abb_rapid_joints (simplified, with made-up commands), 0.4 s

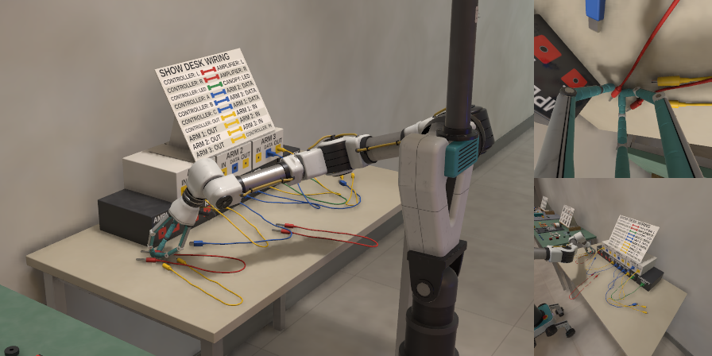R joints 71 6 -88 71 45 -63 -48, 766 124 9, 49 17 -85, -49 87 -11, 9, tips 0 -24 199, 0 0 198, -8 3 201. Torso joints 351. Base. Camera -568 1484 940, 54 -76 -35, -81 -58 1
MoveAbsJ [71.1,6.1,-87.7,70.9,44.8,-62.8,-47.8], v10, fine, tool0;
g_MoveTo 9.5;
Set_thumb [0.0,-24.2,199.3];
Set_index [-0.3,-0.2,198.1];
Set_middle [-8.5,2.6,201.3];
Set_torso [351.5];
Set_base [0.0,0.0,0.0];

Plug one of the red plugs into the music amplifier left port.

MoveAbsJ [70.8,5.9,-87.9,70.2,44.8,-62.4,-47.9], v20, fine, tool0;
g_MoveTo 41.2;
Set_thumb [0.0,5.9,187.9];
Set_index [-33.6,-19.5,176.9];
Set_middle [33.7,-19.0,176.0];
Set_base [0.1,0.1,0.0];
